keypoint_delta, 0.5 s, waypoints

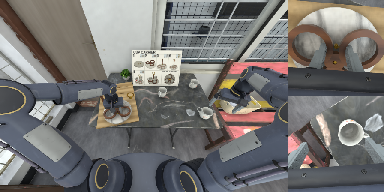R 454 460 322, 0 100 0, -91 0 41, 110. L -184 559 358, 0 100 0, -98 0 -18, 36. Base. Head 0 48. Camera 897, 0 75 67, 100 0 0

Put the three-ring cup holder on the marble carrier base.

L500506500509499502490499499 B500500500 E501500
